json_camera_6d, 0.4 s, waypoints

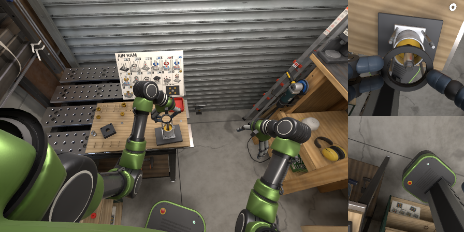R 351 120 736, 0 56 83, 47 73 -49, 126, tips 0 -75 146, 12 74 147, -12 74 147. L -40 14 802, -1 55 83, 98 -16 12, 43, tips 0 30 129, 12 -31 131, -12 -31 131. Base. Camera 859, 0 -56 -83
{"right": {"position": [0.351, 0.120, 0.736], "rotation": [0.884, -0.389, 0.261, 0.468, 0.733, -0.494], "gripper": 0.126, "thumb": [0.000, -0.075, 0.146], "index": [0.012, 0.074, 0.147], "middle": [-0.012, 0.074, 0.147]}, "left": {"position": [-0.040, 0.014, 0.802], "rotation": [-0.200, -0.818, 0.539, 0.980, -0.163, 0.116], "gripper": 0.043, "thumb": [0.000, 0.030, 0.129], "index": [0.012, -0.031, 0.131], "middle": [-0.012, -0.031, 0.131]}, "base": [0.000, 0.000, 0.000]}

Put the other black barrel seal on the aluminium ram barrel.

{"right": {"position": [0.350, 0.120, 0.736], "rotation": [0.884, -0.388, 0.261, 0.468, 0.732, -0.495], "gripper": 0.126, "thumb": [0.000, -0.075, 0.146], "index": [0.012, 0.074, 0.147], "middle": [-0.012, 0.074, 0.147]}, "left": {"position": [-0.033, 0.020, 0.800], "rotation": [-0.183, -0.819, 0.544, 0.983, -0.153, 0.101], "gripper": 0.028, "thumb": [0.000, 0.016, 0.123], "index": [0.012, -0.018, 0.127], "middle": [-0.012, -0.018, 0.127]}, "base": [0.000, 0.000, 0.000]}
